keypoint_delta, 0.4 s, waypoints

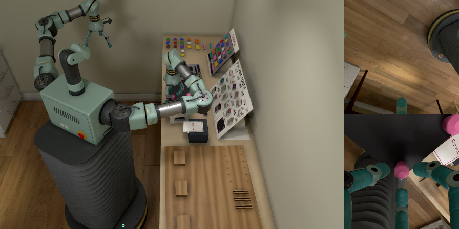R 29 1148 1209, 4 100 1, 39 -1 -92, 36, tips 0 -26 146, 23 13 146, -23 14 146. L -429 1083 1593, 0 100 0, 88 0 -48, 142, tips 0 82 147, 71 -41 147, -71 -41 147. Base. Camera 1391, 2 74 67, 100 -2 0

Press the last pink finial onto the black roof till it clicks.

R501454439498500504502500496t500498501i501501500m498500500 L499500500 B500500500
